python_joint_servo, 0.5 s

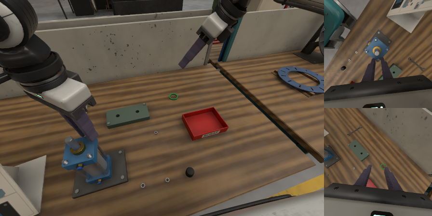R joints 114 51 -99 94 -73 68 -3, 565 -193 261, 35 35 -87, 71 -71 0, 50. L joints 97 39 -78 118 103 -102 -137, 367 135 198, 0 0 -100, 61 79 0, 21. Torso joints 372. Base. Camera 147 -16 499, 66 -14 -74, -20 -98 0
right.servo_j([1.983, 0.893, -1.734, 1.636, -1.278, 1.193, -0.051])
right.gripper.move(0.050)
left.servo_j([1.698, 0.677, -1.366, 2.057, 1.794, -1.776, -2.386])
left.gripper.move(0.021)
torso.move(0.372)
base.move(0.000, 0.000, 0.000)

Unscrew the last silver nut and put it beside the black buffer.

right.servo_j([1.984, 0.892, -1.734, 1.634, -1.277, 1.194, -0.051])
left.servo_j([1.668, 0.677, -1.353, 2.062, 1.770, -1.781, -2.807])
left.gripper.move(0.000)
